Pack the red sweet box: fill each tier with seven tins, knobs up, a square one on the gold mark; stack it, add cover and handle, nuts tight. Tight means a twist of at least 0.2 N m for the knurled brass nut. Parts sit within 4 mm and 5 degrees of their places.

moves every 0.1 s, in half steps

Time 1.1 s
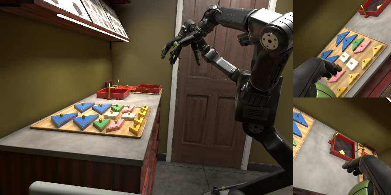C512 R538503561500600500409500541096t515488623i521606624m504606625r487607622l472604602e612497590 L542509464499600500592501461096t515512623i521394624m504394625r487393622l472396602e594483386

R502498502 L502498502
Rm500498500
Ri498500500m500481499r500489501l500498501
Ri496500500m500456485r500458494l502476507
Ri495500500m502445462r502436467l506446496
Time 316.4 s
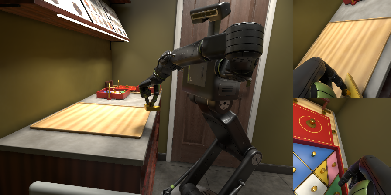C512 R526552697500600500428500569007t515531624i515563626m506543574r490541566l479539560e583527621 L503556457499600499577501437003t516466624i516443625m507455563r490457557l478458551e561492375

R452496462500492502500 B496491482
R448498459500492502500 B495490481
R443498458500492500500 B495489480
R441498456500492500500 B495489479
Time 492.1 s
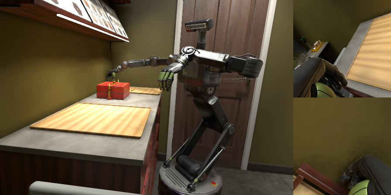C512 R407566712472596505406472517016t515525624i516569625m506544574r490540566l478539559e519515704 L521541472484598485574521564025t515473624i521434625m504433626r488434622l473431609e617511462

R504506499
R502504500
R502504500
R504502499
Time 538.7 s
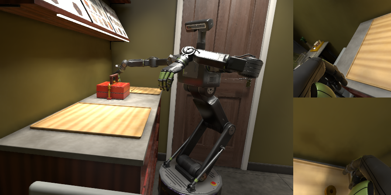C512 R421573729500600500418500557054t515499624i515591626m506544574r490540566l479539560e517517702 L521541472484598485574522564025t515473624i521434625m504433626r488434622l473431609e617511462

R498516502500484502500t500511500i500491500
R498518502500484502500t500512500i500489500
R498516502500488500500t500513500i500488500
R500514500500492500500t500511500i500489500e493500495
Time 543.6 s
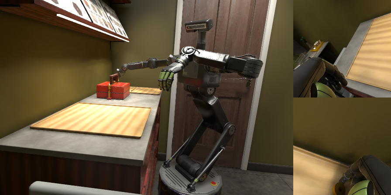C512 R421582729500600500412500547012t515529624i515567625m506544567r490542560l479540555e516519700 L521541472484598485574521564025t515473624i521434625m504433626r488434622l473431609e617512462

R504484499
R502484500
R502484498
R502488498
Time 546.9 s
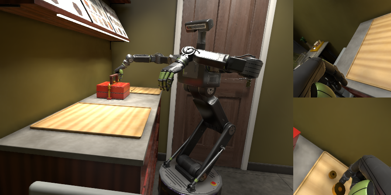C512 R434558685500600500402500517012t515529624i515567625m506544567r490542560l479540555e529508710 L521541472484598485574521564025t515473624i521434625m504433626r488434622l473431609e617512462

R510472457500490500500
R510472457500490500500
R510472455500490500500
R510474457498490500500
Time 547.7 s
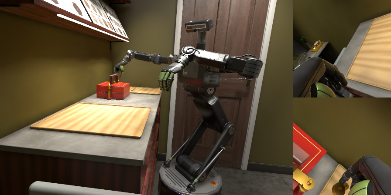C512 R437549668500600500400500505011t515529624i515567625m506544567r490542560l479540555e526510708 L521541472484598485574521564025t515473624i521434625m504433626r488434622l473431609e617512462

R507490470500494500500
R505496473
R505498475500496500500
R506498477500496500500
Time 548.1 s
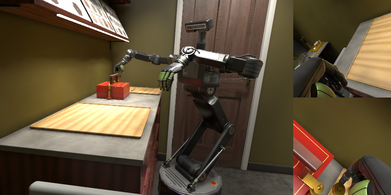C512 R438548662500600500400500501011t515529624i515567625m506544567r490542560l479540555e524511707 L521541472484598485574521564025t515473624i521434625m504433626r488434622l473431609e617512462

R506498477
R504498479500498500500
R503500481
R503500485500498500500
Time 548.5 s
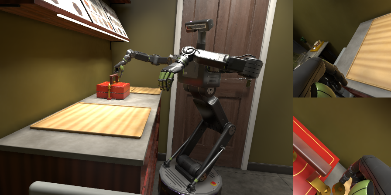C512 R438548657500600500400500499011t515529624i515567625m506544567r490542560l479540555e522512705 L521541472484598485574521564025t515473624i521434625m504433626r488434622l473431609e617512462

R504500489
R502502491
R503502493
R501502496
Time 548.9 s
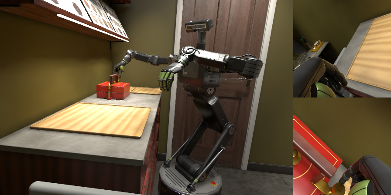C512 R438549655500600500400500498011t515529624i515567625m506544567r490542560l479540555e521513705 L521541472484598485574521564025t515473624i521434625m504433626r488434622l473431609e617512462

R502504498
hold
R502500500
R502498500
hold
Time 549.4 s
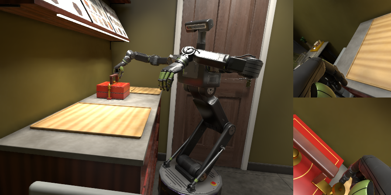C512 R438550654500600500400500498011t515529624i515567625m506544567r490542560l479540555e521513705 L521541472484598485574521564025t515473624i521434625m504433626r488434622l473431609e617512462

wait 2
R504498499
R504500499
hold
R502500500
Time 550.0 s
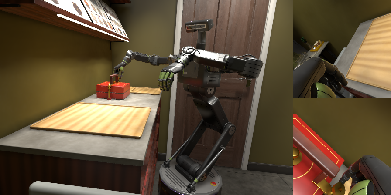C512 R438551654500600500400500498011t515529624i515567625m506544567r490542560l479540555e521513705 L521541472484598485574521564025t515473624i521434625m504433626r488434622l473431609e617512462

R502502500
hold
R504500499
hold
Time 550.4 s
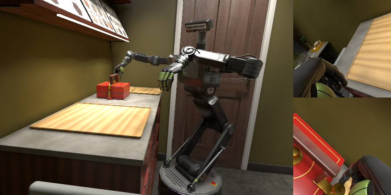C512 R438552654500600500400500498011t515529624i515567625m506544567r490542560l479540555e521513705 L521541472484598485574521564025t515473624i521434625m504433626r488434622l473431609e617512462

R502500500
R502500500
R502500500
hold
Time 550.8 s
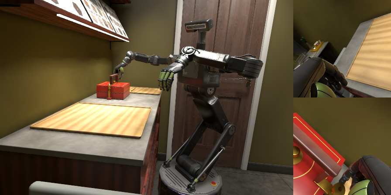C512 R438552654500600500400500498011t515529624i515567625m506544567r490542560l479540555e521513705 L521541472484598485574521564025t515473624i521434625m504433626r488434622l473431609e617512462

R502500500
hold
hold
R502500500t501504499
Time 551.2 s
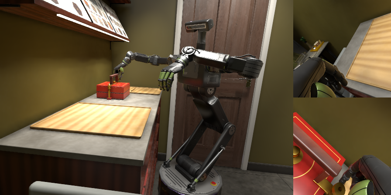C512 R438553654500600500400500498012t515529624i515567625m506544567r490542560l479540555e521513705 L521541472484598485574521564025t515473624i521434625m504433626r488434622l473431609e617512462

hold
hold
hold
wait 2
R504498499
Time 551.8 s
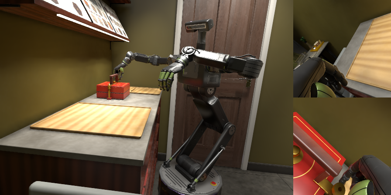C512 R438553654500600500400500498012t515528624i515567625m506544567r490542560l479540555e521513705 L521541472484598485574521564025t515473624i521434625m504433626r488434622l473431609e617512462

R504500501
hold
R502498500
R502498500
R502500500
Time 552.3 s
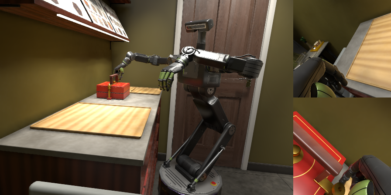C512 R438553654500600500400500498012t515529624i515567625m506544567r490542560l479540555e521513705 L521541472484598485574521564025t515473624i521434625m504433626r488434622l473431609e617512462

hold
hold
R502498500
hold
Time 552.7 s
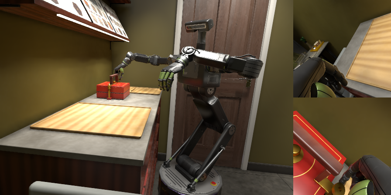C512 R438554654500600500400500498012t515528624i515567625m506544567r490542560l479540555e521513705 L521541472484598485574521564025t515473624i521434625m504433626r488434622l473431609e617512462

R502500500
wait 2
R502498500
hold
R502500500
hold
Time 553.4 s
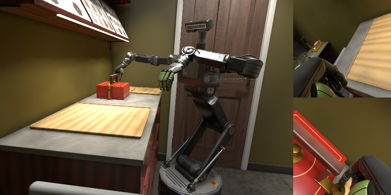C512 R438554654500600500400500498012t515528624i515566625m506544567r490542560l479540555e521513705 L521541472484598485574521564025t515473624i521434625m504433626r488434622l473431609e617512462

R502498500
Rt501506499
hold
Rr500500499
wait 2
Rt500510498i501490498
Rt500502499i500498499m500500502r500500502l500500501
Rt500495500i500505500m500500503l500500502
Rt498495500i503505500m500500503r500500503l500500503
Rt492498500i509502500m500500503r500500503
Rt486503500i514497500l501500502
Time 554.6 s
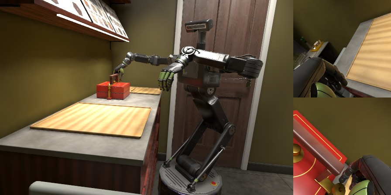C512 R438554654500600500400500498017t514524624i517570625m506543570r490541562l478540557e521513705 L521541472484598485574521564025t515473624i521434625m504433626r488434622l473431609e617512462

R504496501t484508500i514493500m500500502r500500502
Rt490509500i508492500l501500501
Rt499510500i501491499m500501502l500500501
Rt507511499i496490498r500500501
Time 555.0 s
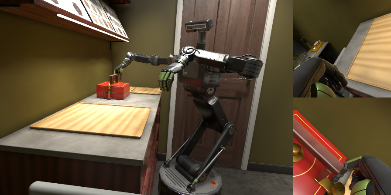C512 R438554654500600500400500498005t498533625i532562625m506544573r490541565l479540559e521513705 L521541472484598485574522564025t515473624i521434625m504433626r488434622l473431609e617512462

Rt509510499i494490498l500500501
Rt508504500i494493499
Rt508503500i494494498r500500501
Rt509503499i494494497m500500501
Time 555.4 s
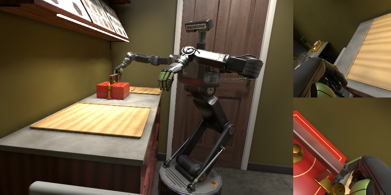C512 R438554654500600500400500498003t502535625i528561626m506544574r490541566l479540559e521513705 L521541472484598485574521564025t515473624i521434625m504433626r488434622l473431609e617512462

Rt510504499i494494497l500500501
Rt510505498i493494497
Rt511506498i493494497
Rt510507497i493493497
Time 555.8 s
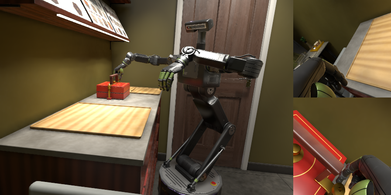C512 R438554654500600500400500498007t508532625i522564625m506544575r490541566l478540560e521513705 L521541472484598485574521564025t515473624i521434625m504433626r488434622l473431609e617512462

Rt509508497
Rt507508497i498491498
Rt503497500i498502500
Rt502494500i499505500
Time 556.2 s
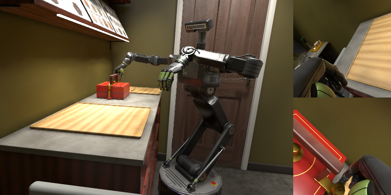C512 R438555654500600500400500498010t516530624i515566625m506544575r490541566l478540560e522513705 L521541473484598485574522564025t515473624i521434625m504433626r488434622l473431609e617512462

Rt500494500i499505500
Rt494496500i505503500
Rt486501500i512499500
Rt483506500i516494500
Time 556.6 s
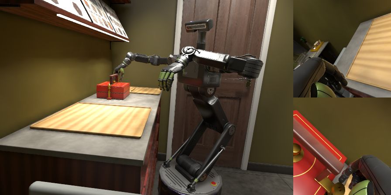C512 R438554654500600500400500498018t511524624i520570625m506544575r490541566l478540560e521513705 L521541472484598485574521564025t515473624i521434625m504433626r488434622l473431609e617512462

Rt487509500i513492500
Rt495509500i505492500
Rt503510500i497491499
Rt508511499i494490497
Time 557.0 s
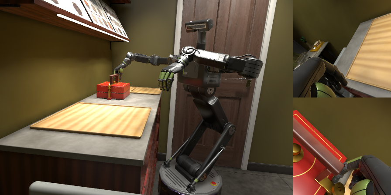C512 R438554654500600500400500498003t500534625i531560625m506544575r490541566l478540560e521513705 L521541472484598485574521564025t515473624i521434625m504433626r488434622l473431609e617512462

Rt509506500i495493498
Ri496494498
Rt508503499i495495498
Rt509503499i494495498
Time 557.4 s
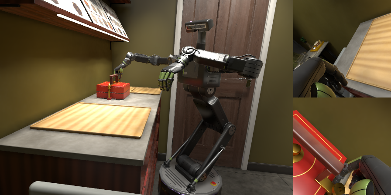C512 R438554654500600500400500498002t503535625i528560625m506544575r490541566l478540560e521513705 L521541472484598485574521564025t515473624i521434625m504433626r488434622l473431609e617512462

Rt510503498i493495497
Rt511505498i493495497
Rt511506498i493494498
Rt511507498i494493498
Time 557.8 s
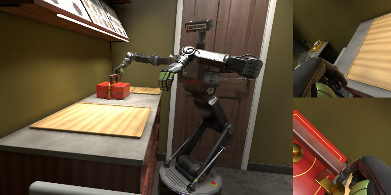C512 R438554654500600500400500498009t510531624i520564625m506544575r490541566l478540560e521513705 L521541472484598485574521564025t515473624i521434625m504433626r488434622l473431609e617512462

hold
Rt504498500i497501500
Rt502495500i498504500
Rt501494500i498506500
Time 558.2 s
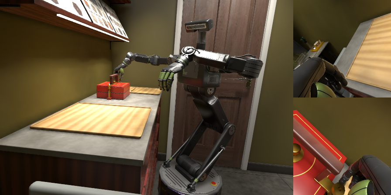C512 R438554654500600500400500498013t516528625i515567625m506544575r490541566l478540560e521513705 L521541472484598485574522564025t515473624i521434625m504433626r488434622l473431609e617512462

Rt497496500i502504500
Rt489500500i509501500
Rt484505500i515496500
Rt484508500i515492500
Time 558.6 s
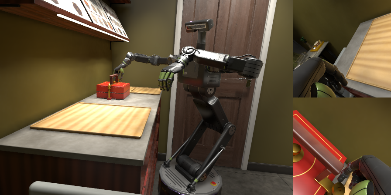C512 R438554654500600500400500498017t507525625i523570625m506544575r490541566l478540560e521513705 L521541472484598485574521564025t515473624i521434625m504433626r488434622l473431609e617512462

Rt492509500i509492500
Rt500510499i500491499
Rt507511499i494490498
Rt508510499i494490498
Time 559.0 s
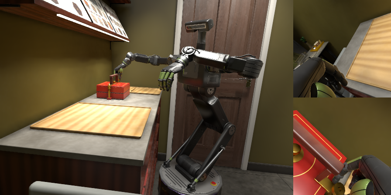C512 R438554654500600500400500498001t500536625i530560625m506544575r490541566l478540560e521513705 L521541472484598485574521564025t515473624i521434625m504433626r488434622l473431609e617512462

R502498500t508504500i496493498
Rt509504500i496494498
Rt509503499i494495497
Rt510503498i493495497
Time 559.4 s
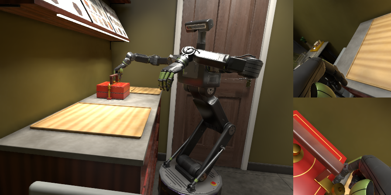C512 R438554654500600500400500498004t504534625i526562625m506544575r490541566l478540560e521513705 L521541472484598485574521564025t515473624i521434625m504433626r488434622l473431609e617512462

Rt512504498i493495497
Rt512506498i493494498
Rt511507498i493493498
Rt510509498
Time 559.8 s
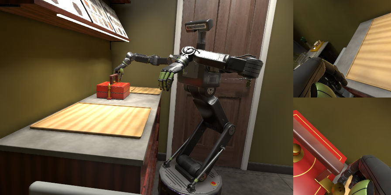C512 R438554654500600500400500498010t513529625i517565625m506544575r490541566l478540560e521513705 L521541472484598485574521564025t515473624i521434625m504433626r488434622l473431609e617512462

hold
Rt503497500i498503500
Rt502494500i499506500
Rt499495500i500506500
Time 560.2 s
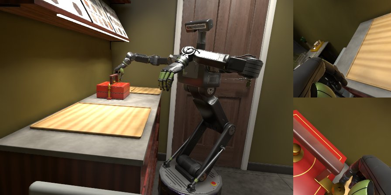C512 R438554654500600500400500498016t517526625i515569625m506544575r490541566l478540560e521513705 L521541472484598485574521564025t515473624i521434625m504433626r488434622l473431609e617512462

Rt492497500i506503500
Rt485503500i513498500
Rt483507500i516493500
Rt488509500i511492500
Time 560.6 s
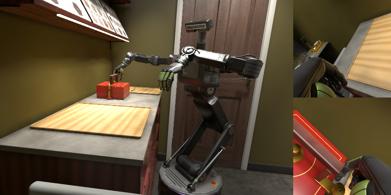C512 R438554654500600500400500498013t500528625i529567626m506544575r490541566l478540560e521513705 L521541472484598485574521564025t515473624i521434625m504433626r488434622l473431609e617512462

Rt497509499i503491499
Rt505511499i496490498
Rt509511499i494489498
Rt508505500i495493498
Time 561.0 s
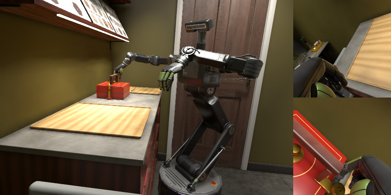C512 R438554654500600500400500498001t501536625i529560625m506544575r490541566l478540560e521513705 L521541472484598485574521564025t515473624i521434625m504433626r488434622l473431609e617512462

Rt509504500i496494498
Rt509504499i495495497
Rt510504498i494495497
Rt511504498i493495497
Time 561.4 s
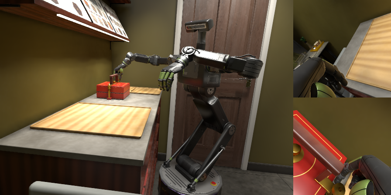C512 R438555654500600500400500498006t504533624i525562625m506544575r490541566l478540560e521513705 L521541472484598485574521564025t515473624i521434625m504433626r488434622l473431609e617512462

Rt512505498i493494498
Rt511507498i493493498
Rt510508498i494492498
Rt509509497
